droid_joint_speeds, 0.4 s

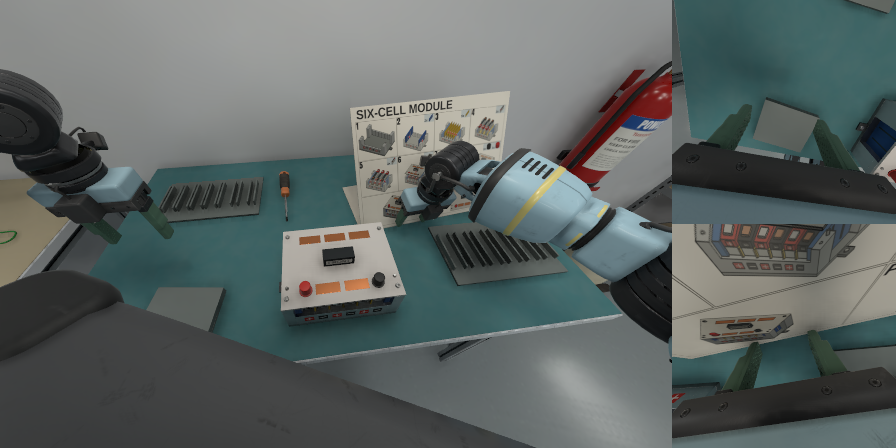R joints 105 17 -87 72 -105 75 -154, 623 -59 27, 20 12 -97, 50 -87 0, 60. L joints 109 95 -70 131 100 -100 61, 319 427 162, -1 0 -100, 40 -92 0, 80. Torso joints 420. Base. Head 16 49. Camera 181 22 474, 63 18 -76, 28 -96 0

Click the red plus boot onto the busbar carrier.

[0.01, -0.22, 0.01, -0.36, -0.01, -0.01, 0.06, 0.46, 0.00, 0.00, 0.00, 0.00, 0.00, 0.00, 0.00, 0.27, 0.000, 0.000, 0.000, 0.000, 0.00, 0.00]
